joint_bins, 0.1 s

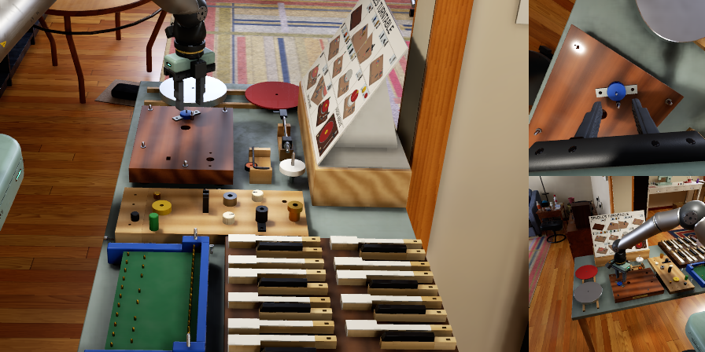R joints -39 46 9 83 -8 52 -76, 467 427 852, 0 0 -100, 80 60 0, 44. Torso joints 485. Base. Camera 544 -1275 1673, 5 86 -51, 100 -3 5

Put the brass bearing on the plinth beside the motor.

136 125 128 131 128 127 122 103 128 128 128 128
